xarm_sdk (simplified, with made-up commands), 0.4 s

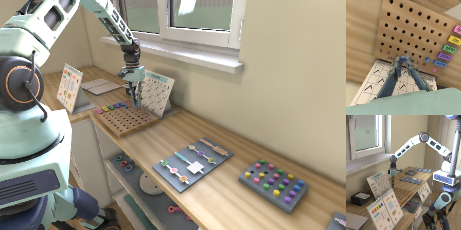R 381 462 855, 0 0 -100, -79 62 0, 14. Base. Camera 204 -481 1281, 33 82 -48, 92 -38 -2
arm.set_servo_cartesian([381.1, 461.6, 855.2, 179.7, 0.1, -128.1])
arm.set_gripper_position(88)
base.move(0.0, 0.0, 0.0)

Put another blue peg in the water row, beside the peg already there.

arm.set_servo_cartesian([350.3, 524.2, 842.7, 179.3, 0.6, -118.2])
arm.set_gripper_position(51)
base.move(-0.1, 0.0, 0.0)
